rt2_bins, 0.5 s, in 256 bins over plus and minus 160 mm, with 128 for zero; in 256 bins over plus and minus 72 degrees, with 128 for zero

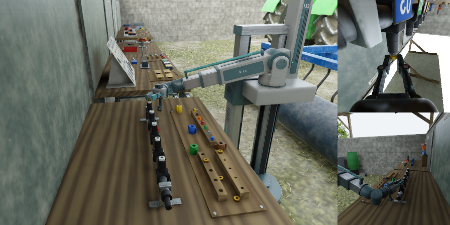R 134 -696 149, 86 -49 13, 49 87 0, 18. Camera 1237 -783 568, -90 15 -41, 16 99 -1

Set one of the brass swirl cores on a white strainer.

0 128 128 126 128 128 128 173
